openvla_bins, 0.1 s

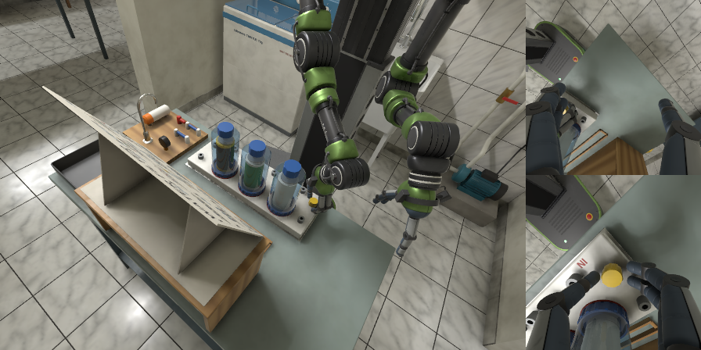R 168 88 861, -11 64 76, 31 75 -59, 37, tips 0 -27 145, 12 27 146, -12 27 146. L 326 123 665, -12 64 76, 4 77 -64, 126, tips 0 75 145, 12 -73 147, -12 -73 147. Base. Camera 750, 12 -64 -76

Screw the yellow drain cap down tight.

128 128 129 131 114 111 74 128 128 128 128 128 128 128 128 128 128 128 128 128 128 128 255 128 128 128 128 128 128 128 128 128 128 128 128
